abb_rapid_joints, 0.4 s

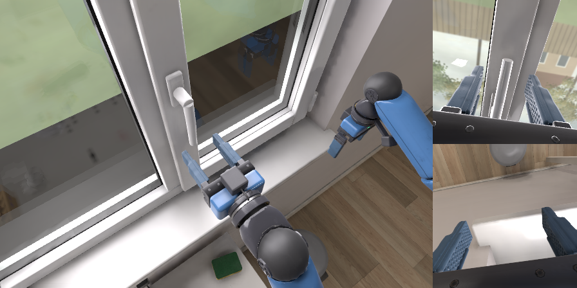R joints 0 48 65 0 -113 0, 682 -219 1144, 0 0 -100, 0 100 0, 94. L joints -1 29 105 -1 -44 1, 767 204 1386, 100 -1 0, 1 100 0, 57. Torso joints 830. Camera 519 338 1840, 45 -30 -84, -57 -82 -1
T_ROB_R: MoveAbsJ [0.3,48.1,64.6,0.0,-112.7,-0.1], vmax, fine, tool0;
T_ROB_R: g_MoveTo 94.0;
T_ROB_L: MoveAbsJ [-1.2,28.9,104.7,-1.1,-43.7,0.9], vmax, fine, tool0;
T_ROB_L: g_MoveTo 56.6;
Set_torso [830.5];

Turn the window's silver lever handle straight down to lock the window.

T_ROB_R: MoveAbsJ [0.1,48.3,64.0,0.0,-112.4,-0.1], vmax, fine, tool0;
T_ROB_L: MoveAbsJ [-1.3,20.8,118.8,-1.5,-49.7,1.0], vmax, fine, tool0;
T_ROB_L: g_MoveTo 93.8;
